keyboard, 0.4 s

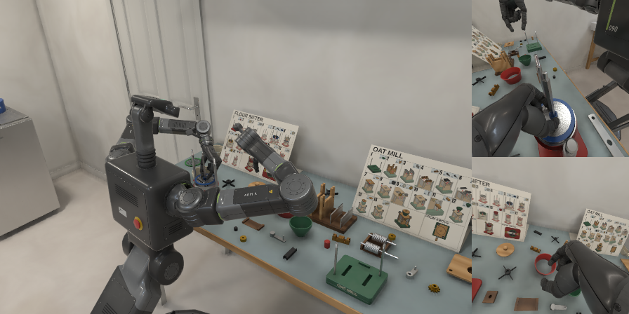R 60 729 1315, -17 94 29, 86 0 50, 18, tips 15 24 124, 15 70 126, 6 43 74, -10 40 66, -21 39 59. L -187 859 1501, -33 88 -35, -74 -1 67, 7, tips 17 -31 124, 15 -62 125, 7 -44 66, -10 -41 59, -22 -40 54. Base. Camera 991, -3 46 89, 100 6 0

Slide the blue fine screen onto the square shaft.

L> f8 w1 x7
